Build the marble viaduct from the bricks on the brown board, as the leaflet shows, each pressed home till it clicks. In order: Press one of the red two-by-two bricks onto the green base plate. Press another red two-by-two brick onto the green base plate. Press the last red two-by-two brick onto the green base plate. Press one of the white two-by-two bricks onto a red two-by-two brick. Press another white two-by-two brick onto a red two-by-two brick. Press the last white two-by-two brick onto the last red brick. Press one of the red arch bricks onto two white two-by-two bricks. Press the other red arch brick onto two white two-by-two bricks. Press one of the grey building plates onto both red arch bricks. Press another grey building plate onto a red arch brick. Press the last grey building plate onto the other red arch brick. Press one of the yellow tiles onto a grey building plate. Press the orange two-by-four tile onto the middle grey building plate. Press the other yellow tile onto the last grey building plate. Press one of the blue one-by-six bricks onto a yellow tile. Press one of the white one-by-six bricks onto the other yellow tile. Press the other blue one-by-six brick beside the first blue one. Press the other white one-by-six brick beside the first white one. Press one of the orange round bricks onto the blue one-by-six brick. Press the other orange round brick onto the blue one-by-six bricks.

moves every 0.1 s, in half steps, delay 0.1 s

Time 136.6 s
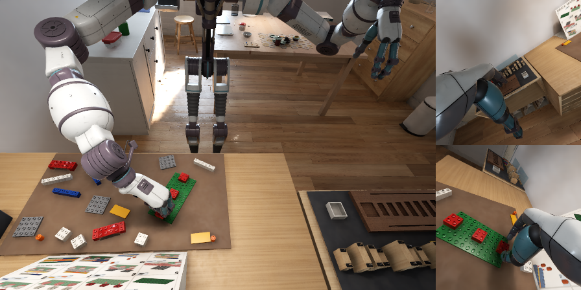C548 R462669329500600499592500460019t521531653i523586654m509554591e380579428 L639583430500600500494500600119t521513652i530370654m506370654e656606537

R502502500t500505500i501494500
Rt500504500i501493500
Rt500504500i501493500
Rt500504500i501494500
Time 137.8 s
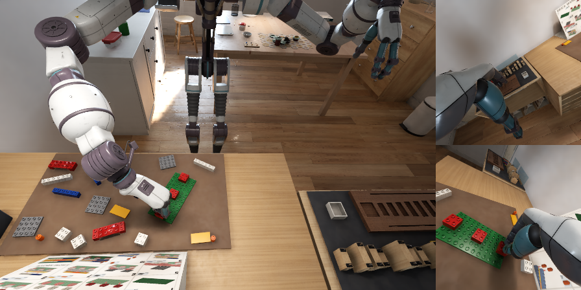C548 R462669329500600500592500460000t521548654i525567656m509554593e381579427 L639583430500600500494500600119t521513652i530370654m506370654e656606537

Rt502520492i503478491m500499496
Rt503527489i505472488
R500502500m500500496
R500506500i496480490m500500496
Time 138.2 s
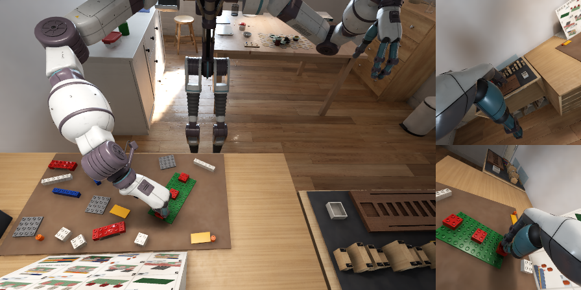C548 R462669329500600500592500460000t522552652i534561655m509554590e381579427 L639583430500600500494500600119t521513652i530370654m506370654e656606537

R500510500t506501501i497500500m500500496
R500512500t508500501i499502500m500501499
R500512500t508499502i499502501m500501502
R500516500t511523491i504477489m500501502
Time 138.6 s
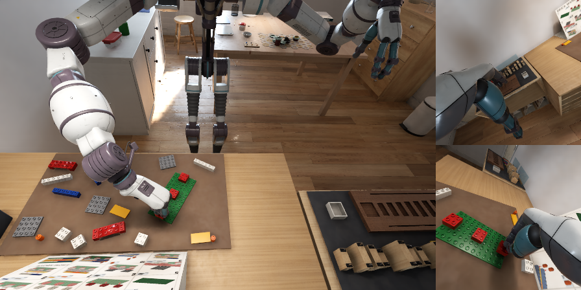C548 R462670329500600500592500460000t513554651i526561654m509554585e382580427 L639583430500600500494500600119t521513652i530370654m506370654e656606537

R498518500t511524491i504475489m500500497
R498518500t511522492i504477490
R496518502t511516494i503484492
Rt508495503i498507502m500500501
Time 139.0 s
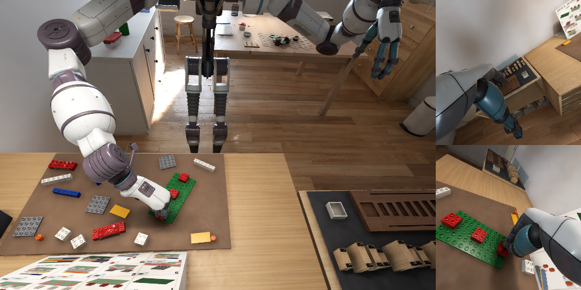C548 R463671329500600500592500460000t513556651i526559654m509555585e382581427 L639583430500600500494500600119t521513652i530370654m506370654e656606537

Rm500499505
Rt511517494i503487494m500500503
Rt511513496i502490496m500500499
Rt511511497i502492497
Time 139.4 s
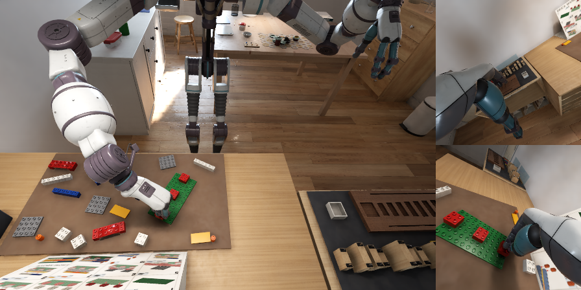C548 R463672329500600500592500460000t512559650i527555652m509554586e382581427 L639583430500600500494500600119t521513652i530370654m506370654e656606537

R498504498t509493503i498510503m500500499
R498500500m500499503
R498496502t508493503m500499505
R498492500m500499506
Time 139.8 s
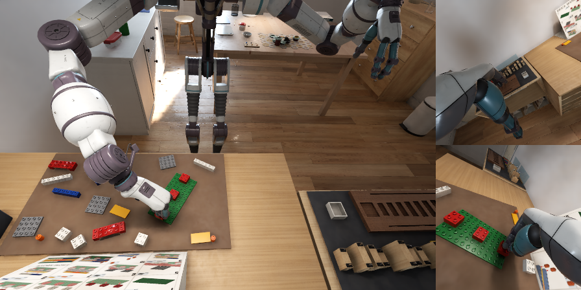C548 R463672329500600500592500460000t513558650i527555652m509555585e382581427 L639583430500600500494500600119t521513652i530370654m506370654e656606537

R500488500m500500505
R500484500
R500488500
R500494500m500500501
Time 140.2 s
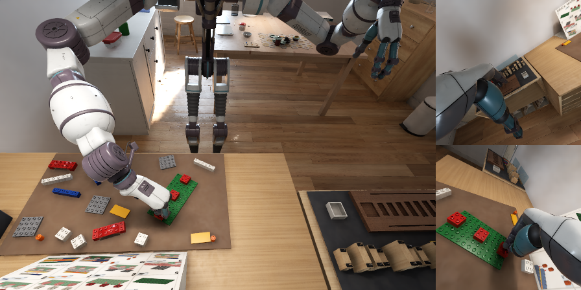C548 R462670329500600500592500460000t512556651i527555652m509554591e381580427 L639583430500600500494500600119t521513652i530370654m506370654e656606537

hold
hold
hold
hold
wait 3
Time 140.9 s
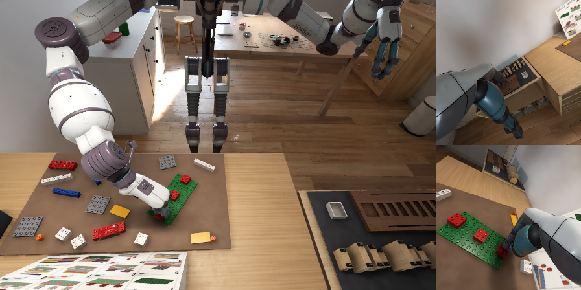C548 R462669329500600500592500460000t512556651i527555652m509554593e381579427 L639583430500600500494500600119t521513652i530370654m506370654e656606537

hold
hold
R500500500
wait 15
R500498498t508496502
R494490489500498500500t508493503i498512504
R484484474500496500500t507485503i497519504
R469488450500490500500t507484502i496527503e536502479
R456498427500486500500t505477503e564512465
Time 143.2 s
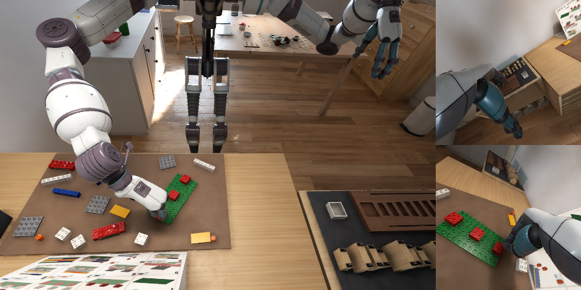C548 R460667325500600500593500462000t512554650i526557653m509554593e382579426 L639583430500600500494500600119t521513652i530370654m506370654e656606537

R455506419500486500500t507481501i498514499e584518461
R460514428500488502500i499509499
R471518451500492502500t503495500
R484520474500494502500
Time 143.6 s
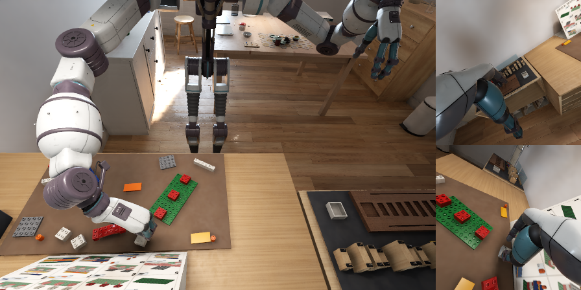C548 R451668309501600501596499472017t521531653i523582655m509554593e399583419 L639583430500600500494500600119t521513652i530370654m506370654e656606537

R493520489
R498512496498500502500
R498506498
hold
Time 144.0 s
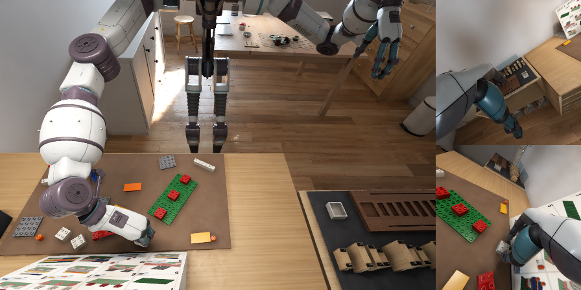C548 R450671307500600501596500473019t521530653i523585655m509554593e409585416 L639583430500600500494500600119t521513652i530370654m506370654e656606537

R502504500
hold
hold
hold
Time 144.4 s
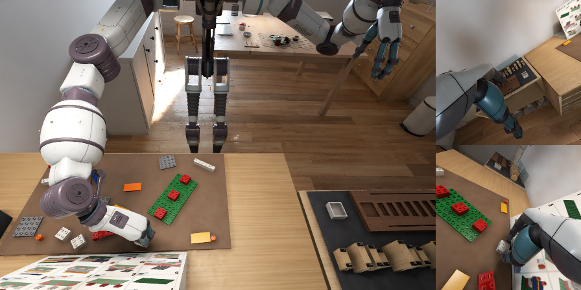C548 R450672307500600500596500473019t521530653i523585655m509554593e409586416 L639583430500600500494500600119t521513652i530370654m506370654e656606537

R502512500
R504524499
R504528499
R502520498
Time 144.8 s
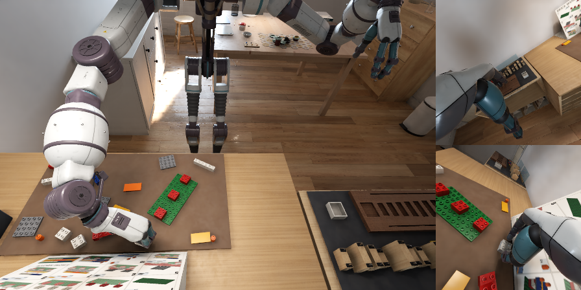C548 R450675307500600500596500473019t521530653i523585655m509554593e411587416 L639583430500600500494500600119t521513652i530370654m506370654e656606537

R500514500
hold
hold
hold
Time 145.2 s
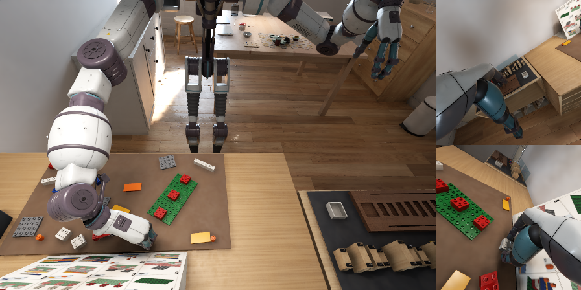C548 R450678307500600500596500473019t521530653i523585655m509554593e414589415 L639583430500600500494500600119t521513652i530370654m506370654e656606537

hold
Rt500503500i500498500
Rt500506500i500495500
R500500500
Rt500505500i500495500
Rt501502499i501497499
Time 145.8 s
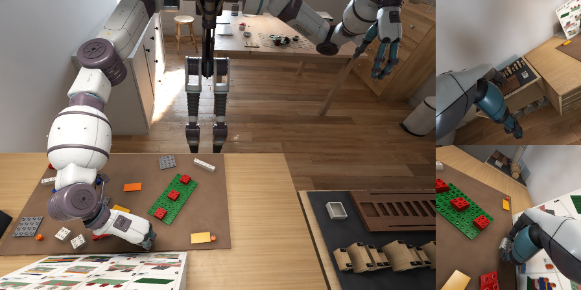C548 R450678307500600500596500473015t521533653i523583655m509554593e413589415 L639583430500600500494500600119t521513652i530370654m506370654e656606537

Rt501505499i501495499m500500496
hold
Rt501507499i501494499m500500496
Rm500500496
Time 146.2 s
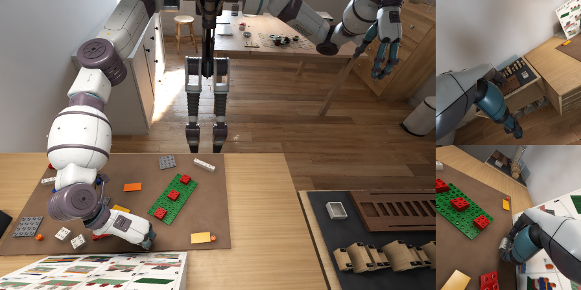C548 R450678307500600500596500473014t521534653i523582655m509554589e413589415 L639583430500600500494500600119t521513652i530370654m506370654e656606537

hold
Rm500500496
R500498500
R502482504m500500497
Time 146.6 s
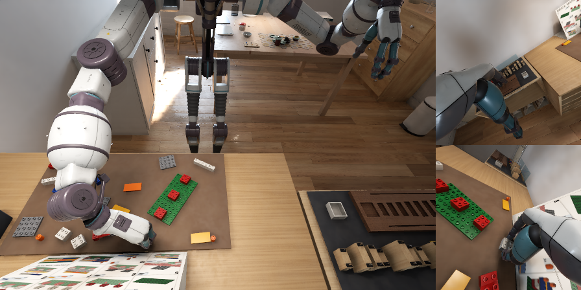C548 R450678307500600500596500473014t521534653i523582655m509554585e413589415 L639583430500600500494500600119t521513652i530370654m506370654e656606537

R505466507
R511456525500504500500e424472518
R522460546502506500500e405470528
R530462563502506498500e400470535
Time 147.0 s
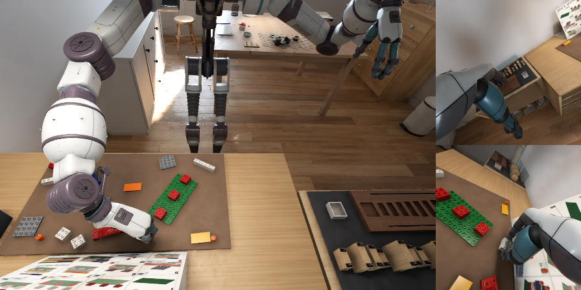C548 R452671310499600500596501471014t521534653i523582655m509554583e404585417 L639583430500600500494500600119t521513652i530370654m506370654e656606537

R541474581502508498500e404474539
R548480593500510498500e413472542
R553488598500510498500e426474538
R553496598502510498500e442476532
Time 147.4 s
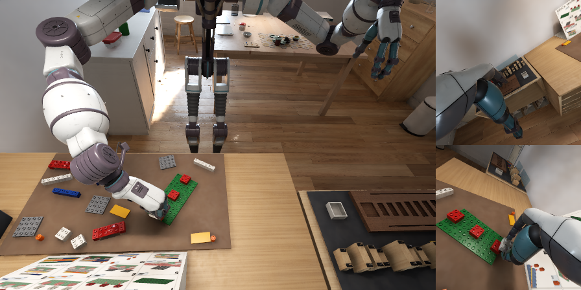C548 R461665328499600500594501465014t521534653i523582655m509554583e384578425 L639583430500600500494500600119t521513652i530370654m506370654e656606537

R551504600502510498500e453478526
R551498594502510498500e461474523
R548500591502508498500e470476518
R543502583502508498500e477480513
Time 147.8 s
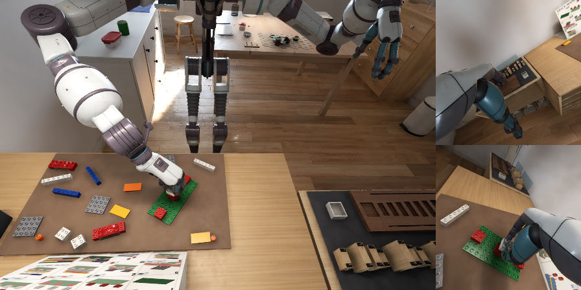C548 R472665348499600500591501458014t521534653i523582655m509554583e373572431 L639583430500600500494500600119t521513652i530370654m506370654e656606537

R537500570502508498500e483484510
R527506555
R517516538502504500500
R511518521
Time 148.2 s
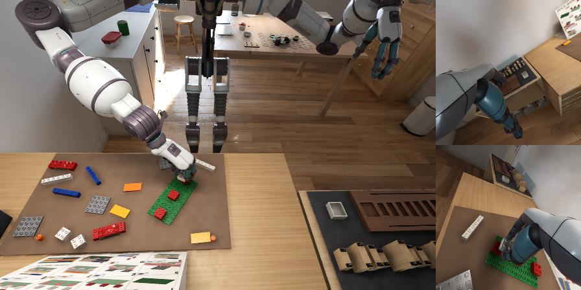C548 R478666362500600500589500454014t521534653i523582655m509554583e369569433 L639583430500600500494500600119t521513652i530370654m506370654e656606537

R505512507
R502508500
R500504500
hold
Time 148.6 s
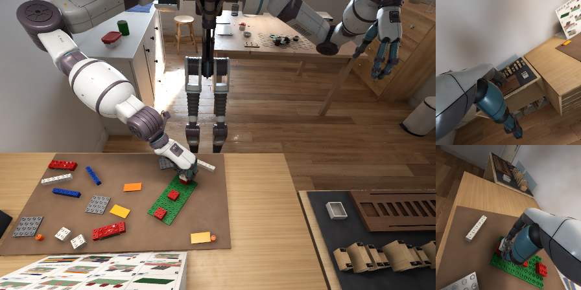C548 R480669364500600501588500453014t521534653i523582655m509554583e369570433 L639583430500600500494500600119t521513652i530370654m506370654e656606537

R498502500
hold
hold
hold
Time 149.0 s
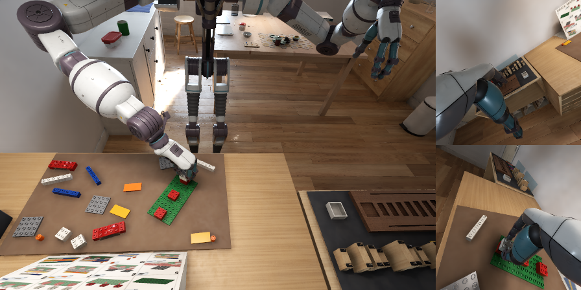C548 R479669364500600501588500453014t521534653i523582655m509554583e369571433 L639583430500600500494500600119t521513652i530370654m506370654e656606537

hold
R502500500498500500500
R502502500496500501500
R500506500
R498508500
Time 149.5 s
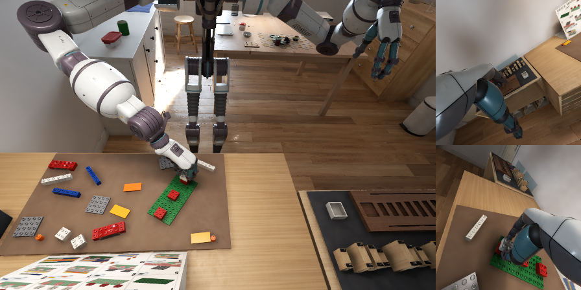C548 R480669364500600499588500453014t521534653i523582655m509554583e369571433 L639583430500600500494500600119t521513652i530370654m506370654e656606537

R500506500
R500504500
R500504500
hold
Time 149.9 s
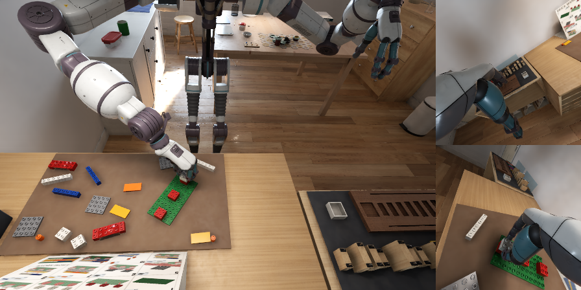C548 R479670364500600499588500453014t521534653i523582655m509554583e369571434 L639583430500600500494500600119t521513652i530370654m506370654e656606537

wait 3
R500502500t501503499i500497499
R500500500t500501500i500500501
R500498500t500499500i500501500
R500496500
R500488498t500499500i500501499
R500478498t500499500
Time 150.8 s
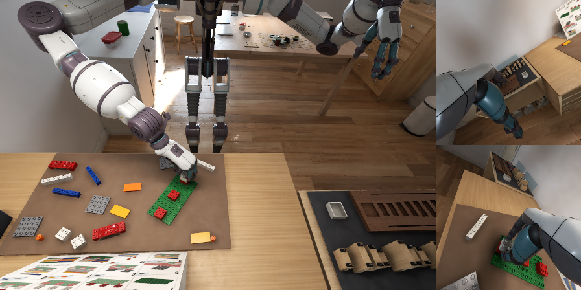C548 R479670364500600499588500453016t521533653i523584655m509554583e369571434 L639583430500600500494500600119t521513652i530370654m506370654e656606537

R500472500t500496500i499503500e494482501
R500474500t500497500m500500503e496482501
R500484500i499501500m500500506e498488500
Rm500500507
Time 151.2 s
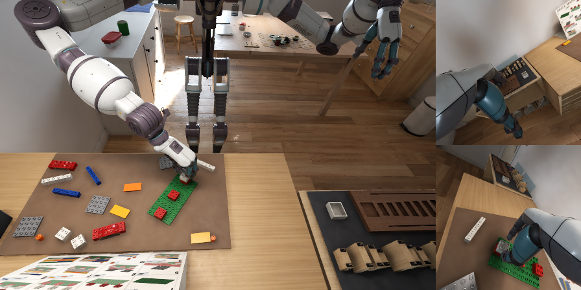C548 R479665364500600499588500453020t521530653i523586655m509554583e368568434 L639583430500600500494500600119t521513652i530370654m506370654e656606537

R500502502m500500506
hold
Rm500500503
hold
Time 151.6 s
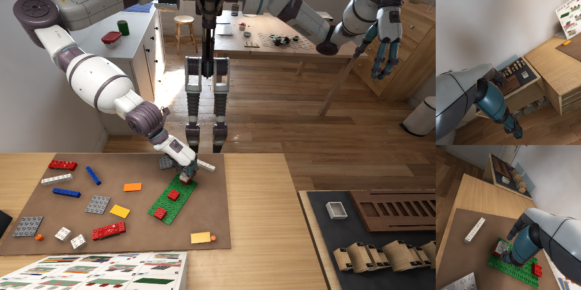C548 R479664364500600499588500453020t521530653i522586655m509554591e368568434 L639583430500600500494500600119t521513652i530370654m506370654e656606537

Rt500504500i500496500
Rt501506500i501494500
Rt500506500i501494500
Rt500505500i501494500
R502502500t500504500i501495500
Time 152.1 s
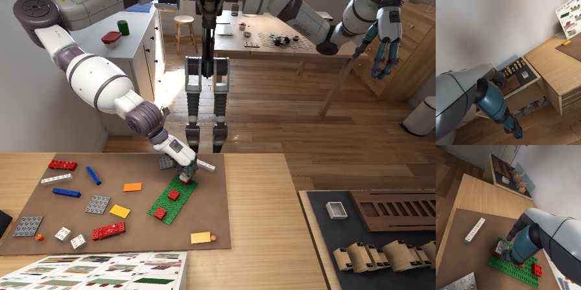C548 R479664364500600499588500453014t522534653i523582655m509554592e368568434 L639583430500600500494500600119t521513652i530370654m506370654e656606537

Rt500504500i501495500
R500502502502500500500t500505500i501495500
Rt500505500i500495500
R500502500t500505500i500495500
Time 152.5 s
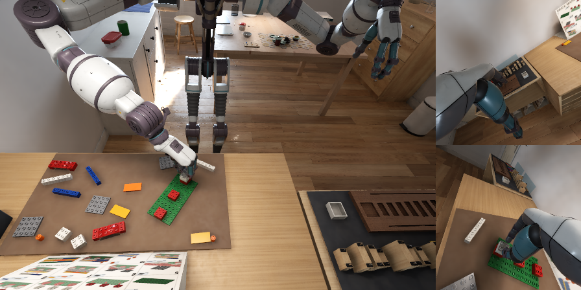C548 R480665364500600500588500453004t522540653i524575655m509554592e368568434 L639583430500600500494500600119t521513652i530370654m506370654e656606537

Rt500505500i500495500
Rt500505500i501494500
Rt500505500i501494500
Rt500505500
